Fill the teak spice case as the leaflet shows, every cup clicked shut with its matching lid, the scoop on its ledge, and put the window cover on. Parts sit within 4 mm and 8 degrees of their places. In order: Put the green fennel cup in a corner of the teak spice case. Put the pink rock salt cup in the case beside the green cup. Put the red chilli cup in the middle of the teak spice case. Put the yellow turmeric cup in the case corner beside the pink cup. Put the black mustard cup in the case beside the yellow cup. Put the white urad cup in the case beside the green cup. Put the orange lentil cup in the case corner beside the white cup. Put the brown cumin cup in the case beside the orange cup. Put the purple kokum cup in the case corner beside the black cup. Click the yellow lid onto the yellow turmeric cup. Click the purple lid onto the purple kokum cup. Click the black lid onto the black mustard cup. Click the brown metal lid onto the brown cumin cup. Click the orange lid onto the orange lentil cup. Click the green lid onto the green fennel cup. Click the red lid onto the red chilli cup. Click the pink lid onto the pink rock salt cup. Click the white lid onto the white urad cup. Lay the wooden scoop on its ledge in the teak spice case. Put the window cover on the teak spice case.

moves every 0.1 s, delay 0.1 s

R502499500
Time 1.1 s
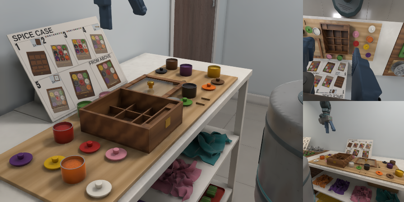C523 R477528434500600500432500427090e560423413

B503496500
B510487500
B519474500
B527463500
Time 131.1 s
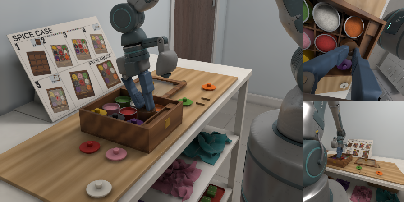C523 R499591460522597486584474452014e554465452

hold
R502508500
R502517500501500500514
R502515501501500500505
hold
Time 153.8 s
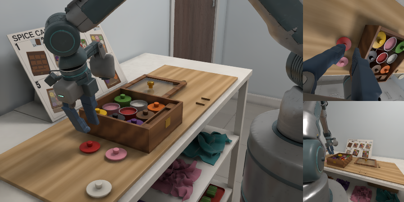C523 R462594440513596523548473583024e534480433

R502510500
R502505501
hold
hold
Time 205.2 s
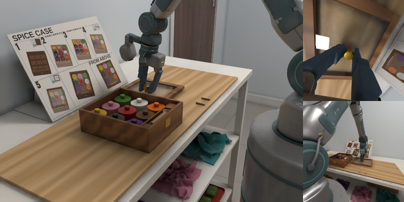C523 R492605531486599509416483551023e554475481

R502469499
R501455499
R500449498500498500500
R500454494500492500500
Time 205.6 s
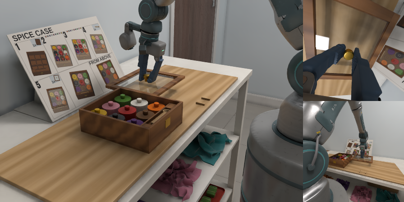C523 R492592531485598509416483551023e558471478

R500464489500485500500
R499475481500481500500
R498482473499480500500
R497489468499480500500
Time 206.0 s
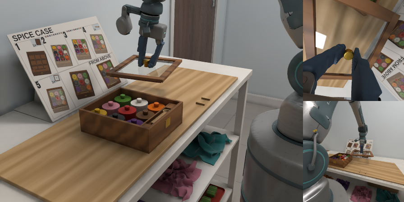C523 R491579525484598506407483532023e564465472

R497493466499480500500
R497497465500480500500
R497498466500479500500
R497498466499479500500
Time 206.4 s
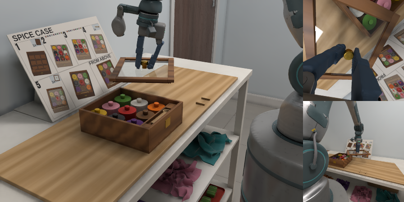C523 R490577512483598501402483503023e567462466

R497498466499480500500
R497497466499480500500
R497498466499480500500
R497498466499480500500
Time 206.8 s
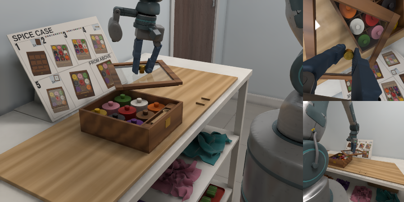C523 R488577499483599497404483478023e568460461

R497498466500480500500
R498497465500480500500
R498498466499479500500
R498498466499479500500
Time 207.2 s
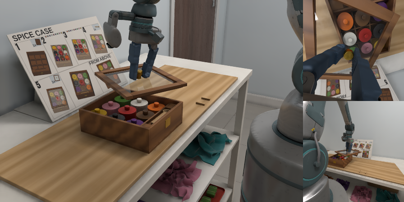C523 R487577483486599491416483448023e568460457

R498498466499480500500
R497498466499480500500
R497499467499480500500
R498504475500482500500
